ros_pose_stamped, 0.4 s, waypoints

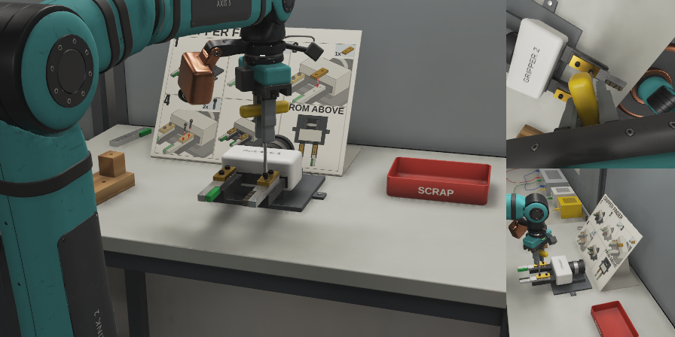R 534 -91 158, 0 0 -100, -79 -61 0, 17. Base. Camera -666 -395 536, 91 25 -34, 26 -97 -2
pose: {position: {x: 0.5339, y: -0.0913, z: 0.1575}, orientation: {x: -0.898, y: 0.439, z: -0.001, w: 0.001}}
gripper: {position: 0.0174}
base: {forward: 0.0000, left: 0.0000, turn_left: 0.000}

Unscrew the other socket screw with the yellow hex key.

pose: {position: {x: 0.5375, y: -0.0920, z: 0.1588}, orientation: {x: -0.586, y: 0.811, z: 0.001, w: -0.001}}
gripper: {position: 0.0000}
base: {forward: 0.0001, left: 0.0000, turn_left: 0.000}
